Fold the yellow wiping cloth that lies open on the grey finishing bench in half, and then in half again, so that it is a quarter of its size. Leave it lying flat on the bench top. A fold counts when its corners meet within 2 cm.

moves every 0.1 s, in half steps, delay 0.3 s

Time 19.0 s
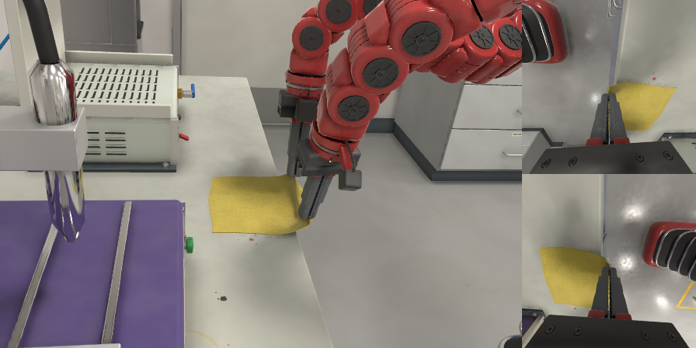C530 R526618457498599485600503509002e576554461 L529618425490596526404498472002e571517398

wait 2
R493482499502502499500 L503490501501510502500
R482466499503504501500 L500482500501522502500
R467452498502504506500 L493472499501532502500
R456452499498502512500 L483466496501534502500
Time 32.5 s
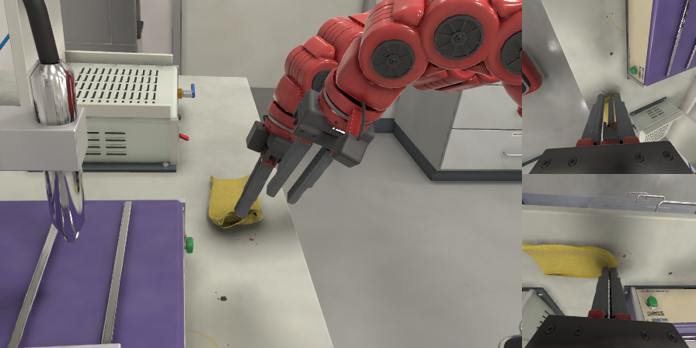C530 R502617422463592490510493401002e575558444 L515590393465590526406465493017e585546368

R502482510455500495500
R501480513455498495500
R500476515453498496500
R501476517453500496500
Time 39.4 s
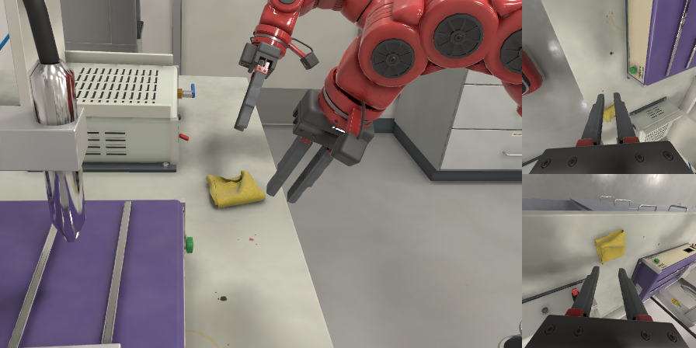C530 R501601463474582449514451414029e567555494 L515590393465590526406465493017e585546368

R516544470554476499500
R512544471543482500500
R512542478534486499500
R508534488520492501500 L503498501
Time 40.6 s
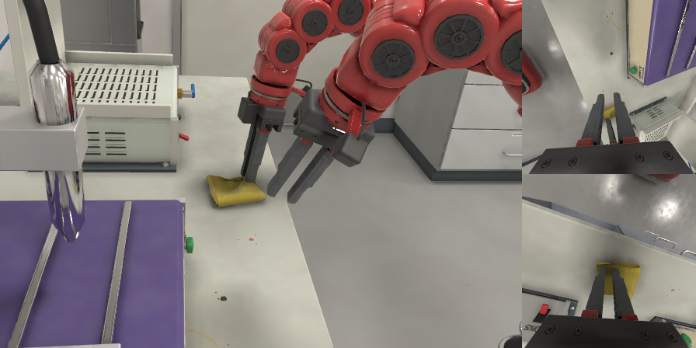C530 R505621456484599494535500407012e565550470 L515590393465590526406465493017e585546368

R503496501
R503484501
R497468499
R487452495497500508500
R472448490495500515500
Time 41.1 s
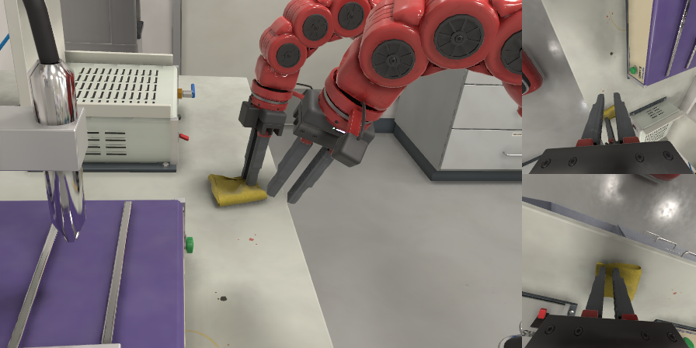C530 R506622456484599494535500406012e566551470 L515590393465590526406465493017e585546368

R456464483492500518500
R443482482493500520500
R439494482494500518500
R447500481495500515500
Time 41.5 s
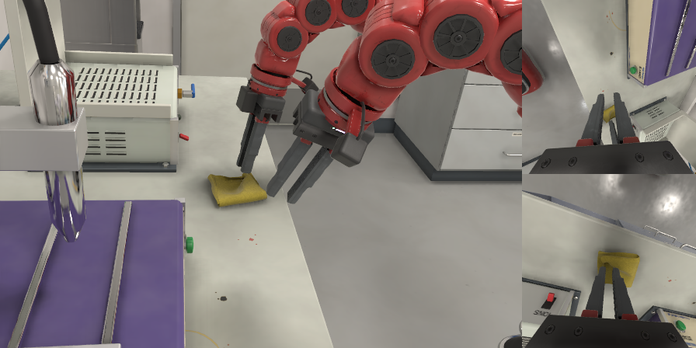C530 R502614455479597492535500406012e566549469 L515590393465590526406465493017e585546368

R463496489
hold
R497498499
hold
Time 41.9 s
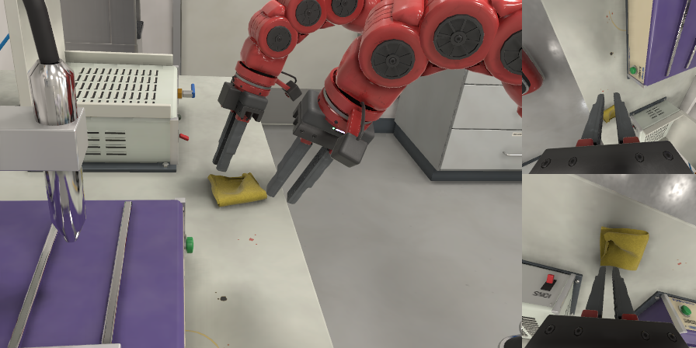C530 R492613451470595489535501406012e562547471 L515590393465590526406465493017e585546368

hold
R504516500496500502500
R504534500
R505542502
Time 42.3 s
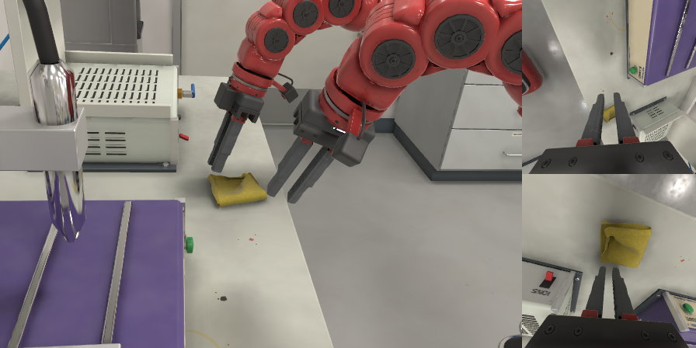C530 R490614451468594489535501406012e561547471 L515590393465590526406465493017e585546368

R503534501
R499520503
R499512503
hold
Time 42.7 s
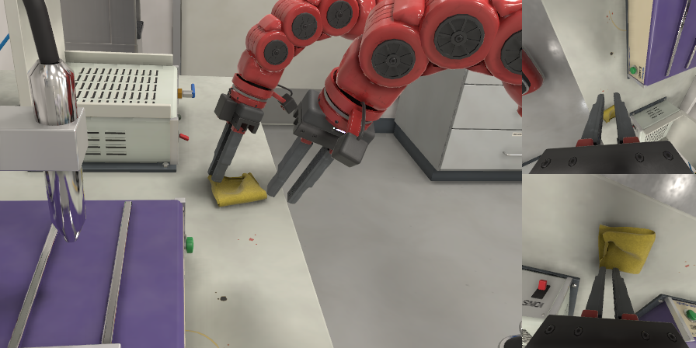C530 R491619451468594488535500406012e561549472 L515590393465590526406465493017e585546368

hold
hold
R504496500
R504484500
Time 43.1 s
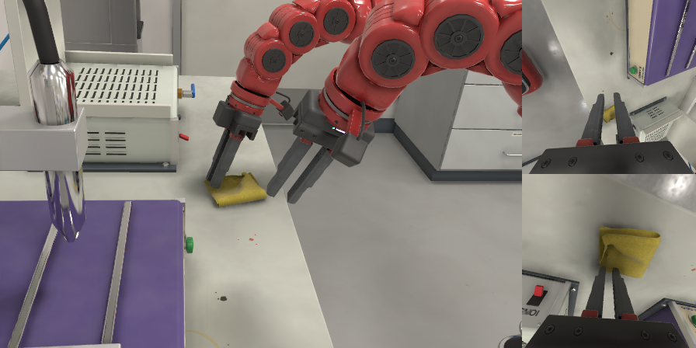C530 R490622452468594487535500406012e560550473 L515590393465590526406465493017e585546368

R504470500
R504472500
hold
hold
hold
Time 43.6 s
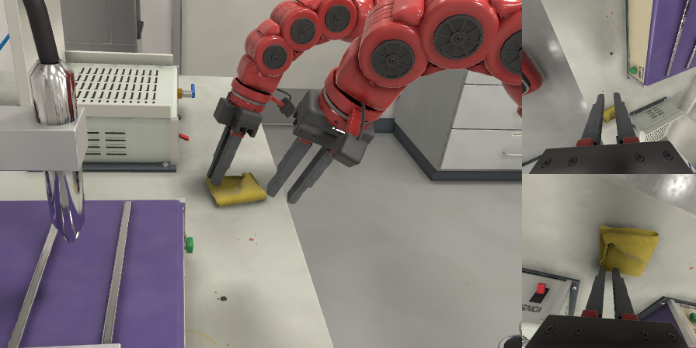C530 R490620452468594488535500406012e561550472 L515590393465590526406465493017e585546368

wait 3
R503498501
hold
hold
R513462505500500500540 L503498501500500500540
R527428513500500500540 L503498501500500500540
R540402524501500497540 L503496501500500500540
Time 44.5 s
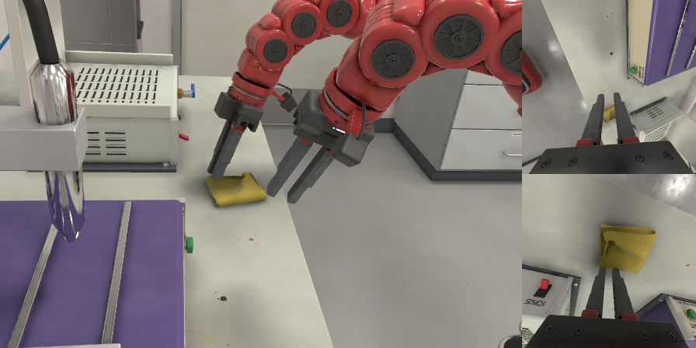C530 R490618452468594488535500406012e561549472 L515590393465590526406465493017e585546368

R548400537504500494540 L504496498500500500540
R551410546505500491540e515468483 L502496499500500500540
R551420550504500490535e505474485
R547438550e503480492
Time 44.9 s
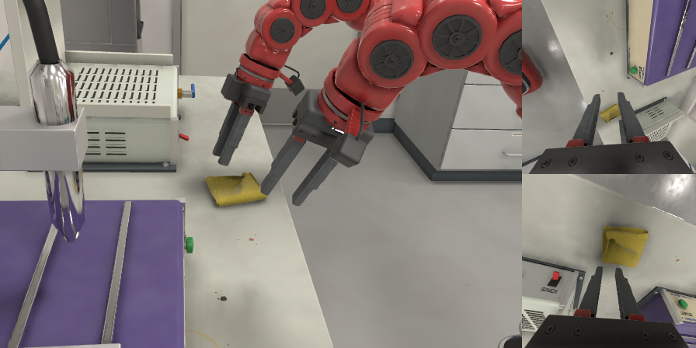C530 R494608454468594487535500406031e565548470 L515590393465590526406466493040e585546368

R540452544503500492500
R527472528
hold
R505494502
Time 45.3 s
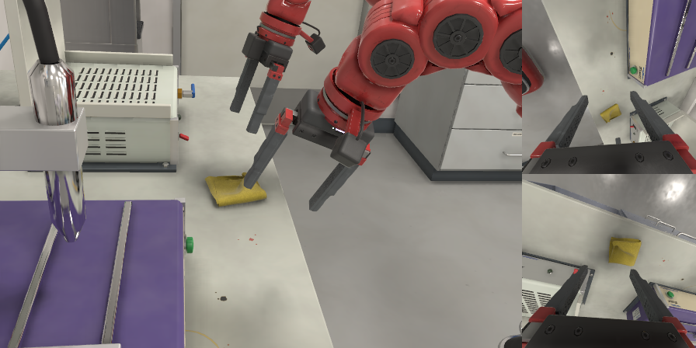C530 R502594462471595489535499406080e569543466 L515590393465590526406466493080e584545368

hold
hold
hold
hold
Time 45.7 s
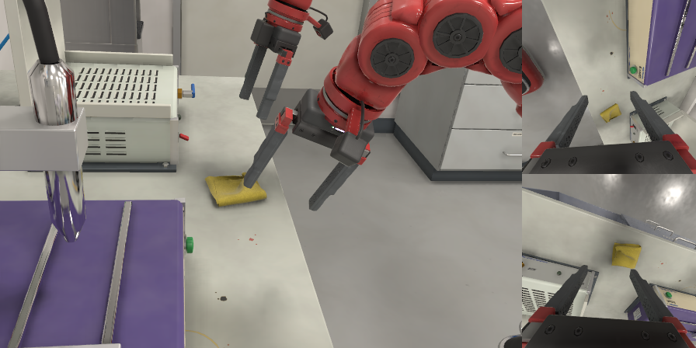C530 R505591466473596490535500406080e569541466 L515590393465590526406466493080e585545368

hold
L503498501
hold
hold
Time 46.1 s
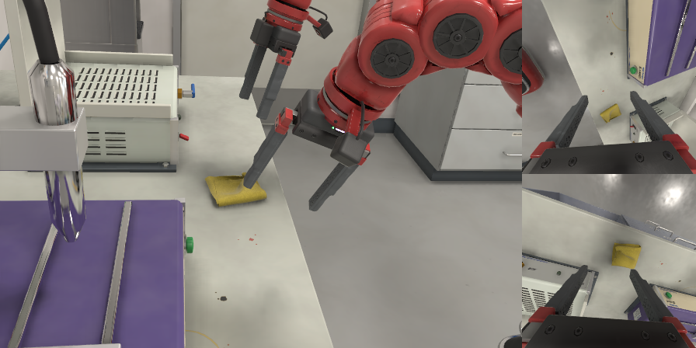C530 R505591466474596490535500406080e569541466 L515590393465590526406466493080e585545368

hold
hold
hold
hold
